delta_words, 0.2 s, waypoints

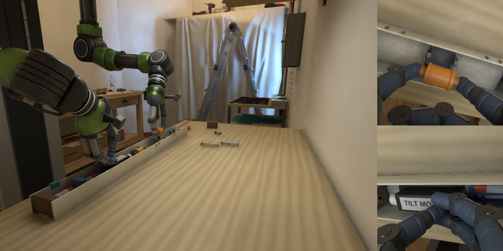R -193 197 494, 11 95 28, -36 30 -88, 0, tips 0 0 142, 12 -1 144, -12 -1 144. L -110 180 728, 0 100 0, -17 0 -99, 11, tips 0 25 144, 12 -28 149, -12 22 98. Base. Camera 246, 0 22 97, 100 0 0

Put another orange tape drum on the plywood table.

R left 1 down 9 away 1 tipaway 0t500518489i500486493m500486492 L up 2 tipaway 0 close 11t500497499i500505500m500500500 B500500500
